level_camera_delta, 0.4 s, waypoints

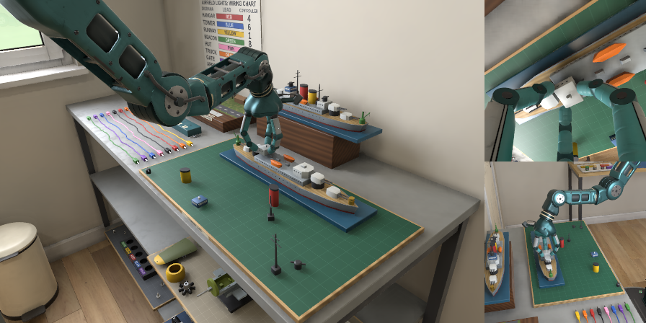R 38 404 879, 0 100 0, -40 0 -92, 34, tips 0 -25 153, 23 13 153, -22 13 152. Base. Camera 491, -2 46 89, 100 5 0

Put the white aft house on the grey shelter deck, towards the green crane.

R500509500500500500485t500504499i494496498m505496498 B500500500
